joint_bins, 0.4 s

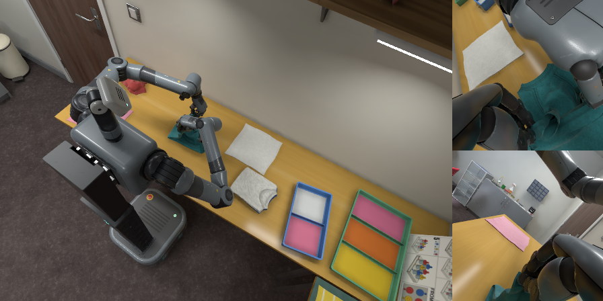R joints 18 43 -30 126 91 -67 -46, 401 -10 958, -5 36 -93, -14 92 36, 0, tips 15 51 118, 24 53 123, 6 59 125, -13 52 121. L joints 73 40 -73 100 83 -74 -9, 528 9 958, -6 41 -91, -13 90 42, 0, tips 18 -45 120, 25 -59 125, 6 -57 125, -13 -52 121. Torso joints 696. Base. Camera -193 -537 2115, 47 20 -86, 55 -83 11

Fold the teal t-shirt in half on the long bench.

108 134 150 107 161 120 82 0 128 128 128 128 128 128 128 128 128 128 128 128 138 81 116 81 122 120 131 0 128 128 128 128 128 128 128 128 128 128 128 128 128 128 128 128
